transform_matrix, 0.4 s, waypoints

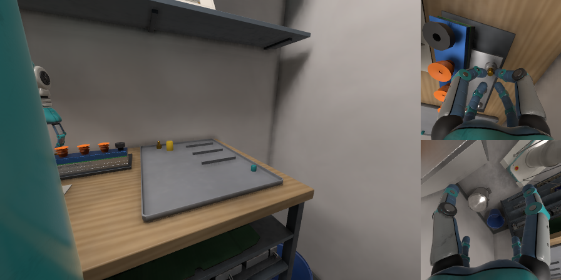R 447 -181 1043, 0 0 -100, 0 100 0, 126, tips 0 -73 123, 72 0 123, 0 72 123, -72 0 123. L 59 796 959, 4 -4 -100, -70 72 -5, 24, tips 0 19 123, 18 0 123, 0 -19 123, -19 0 123. Base. Head 50 15. Camera 136 72 1117, 62 74 -26, 77 -64 0
right matrix: -1.000 0.000 -0.002 0.447 0.000 1.000 0.000 -0.181 0.002 0.000 -1.000 1.043; gripper: 0.126; thumb: 0.000 -0.073 0.123; index: 0.072 0.000 0.123; middle: 0.000 0.072 0.123; ring: -0.072 0.000 0.123
left matrix: -0.717 -0.696 0.037 0.059 -0.697 0.716 -0.040 0.796 0.001 -0.054 -0.999 0.959; gripper: 0.024; thumb: 0.000 0.019 0.123; index: 0.018 0.000 0.123; middle: 0.000 -0.019 0.123; ring: -0.019 0.000 0.123
base: 0.000 0.000 0.000
head: 0.871 0.262

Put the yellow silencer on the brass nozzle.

right matrix: -1.000 0.000 -0.002 0.448 0.000 1.000 0.001 -0.180 0.002 0.001 -1.000 1.044
left matrix: -0.574 -0.818 0.027 0.095 -0.819 0.573 -0.030 0.792 0.009 -0.040 -0.999 1.009; gripper: 0.028; thumb: 0.000 0.021 0.124; index: 0.021 0.000 0.123; middle: 0.000 -0.021 0.123; ring: -0.021 0.000 0.123
